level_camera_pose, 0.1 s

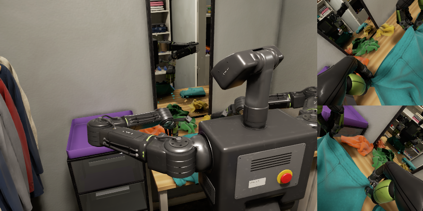R 257 639 1106, -13 99 7, -61 -14 78, 0, tips 16 42 122, 21 56 125, 3 56 125, -12 51 121, -28 53 109. L 47 636 1056, 8 99 12, -21 14 -97, 0, tips 9 -51 120, 19 -57 126, 3 -59 127, -12 -50 122, -27 -51 109. Base. Camera 1580, -2 40 92, 100 6 0
R564660527487599507439486578000t500500500i500500500m500500500r500500500l500500500 L512659514508599512479514403000t500500500i500500500m500500500r500500500l500500500 B500500500

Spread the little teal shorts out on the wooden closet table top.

R562667535487599508439486578000t501510496i500493497m500497499 L510666522508599513480514403000t510479489i501521491m502513494
